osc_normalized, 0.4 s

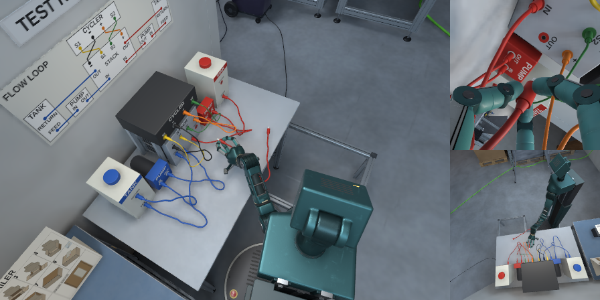R 521 380 923, 61 76 -20, 8 19 98, 13, tips 0 -11 151, 16 9 151, -13 7 150. Base. Camera -133 109 2055, 47 19 -86, 27 -96 -6

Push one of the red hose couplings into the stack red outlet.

[0.193, 0.335, -0.103, -0.073, -0.081, -0.035, 1.00, 0.000, 0.000, 0.000, -0.003, 0.005, 0.009, 0.000, 0.000, 0.000, 0.000, 0.000, 0.000]
